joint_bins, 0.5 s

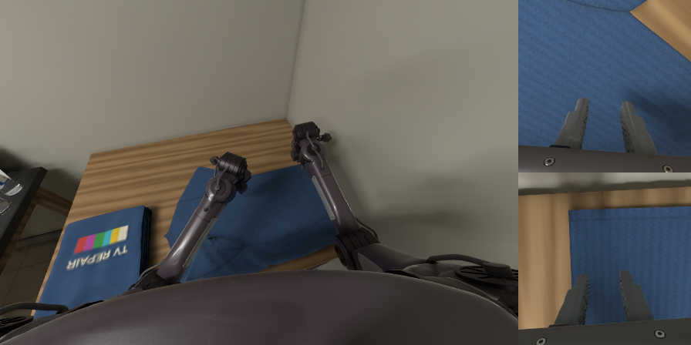R joints 22 8 -14 88 8 -100 79, 578 -230 107, 16 -17 -97, -96 -26 -11, 31. L joints 11 3 -33 102 7 -103 68, 472 50 97, 17 5 -98, 66 -75 8, 33. Torso joints 790. Base. Head -5 54. Camera 129 -7 691, 58 -5 -81, -9 -100 0

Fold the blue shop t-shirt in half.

129 128 128 129 128 126 128 72 129 127 128 129 127 126 128 76 110 128 128 128 128 128
